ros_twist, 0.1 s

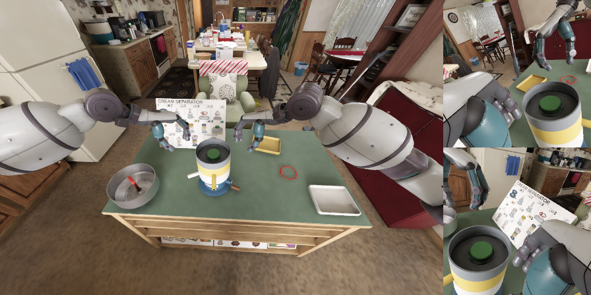R 618 -90 1057, -17 26 -95, 82 57 1, 49, tips 21 23 153, 30 93 154, 6 93 154. L 617 170 1065, -6 -28 -96, -71 69 -16, 50, tips 21 -23 153, 30 -93 155, 6 -93 154. Base. Head 0 45. Camera 191 0 1459, 71 0 -71, 0 -100 0

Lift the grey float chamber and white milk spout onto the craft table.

right_twist: {linear: {x: 0.026, y: 0.000, z: -0.039}, angular: {x: 0.14, y: 0.06, z: -0.30}}
right_gripper: {position: 0.050}
right_thumb: {thumb_x: 0.000, thumb_y: 0.000, thumb_z: 0.000}
right_index: {index_x: 0.000, index_y: 0.000, index_z: 0.000}
right_middle: {middle_x: 0.000, middle_y: 0.000, middle_z: 0.000}
left_twist: {linear: {x: -0.023, y: -0.008, z: -0.034}, angular: {x: -0.14, y: 0.12, z: 0.62}}
left_gripper: {position: 0.050}
left_thumb: {thumb_x: 0.000, thumb_y: 0.000, thumb_z: 0.000}
left_index: {index_x: 0.000, index_y: 0.000, index_z: 0.000}
left_middle: {middle_x: 0.000, middle_y: 0.000, middle_z: 0.000}
cmd_vel: {linear: {x: 0.000, y: 0.000}, angular: {z: 0.00}}
head: {pan: 0.00, tilt: 0.00}
